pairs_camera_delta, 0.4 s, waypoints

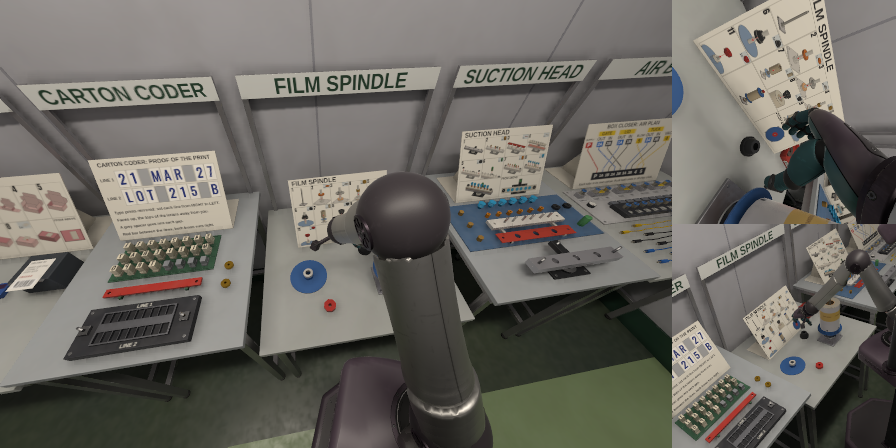R 64 43 823, 45 49 74, -27 -72 64, 79, tips 15 0 125, 21 94 125, 4 93 126, -12 95 122, -28 95 107. Base. Head 13 48. Camera 825, 0 -67 -74

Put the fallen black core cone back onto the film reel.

position x=+14 y=+28 z=+106 rotation rx=+5.6 ry=+8.7 rz=-14.9 grip=+1 thumb thumb_x=+0 thumb_y=+0 thumb_z=+0 index index_x=+0 index_y=+0 index_z=+0 middle middle_x=+0 middle_y=+0 middle_z=+0 little little_x=+0 little_y=+0 little_z=+0 | base forward=+0 left=+0 turn_left=+0.0 | head pan=-0.1 tilt=+0.0
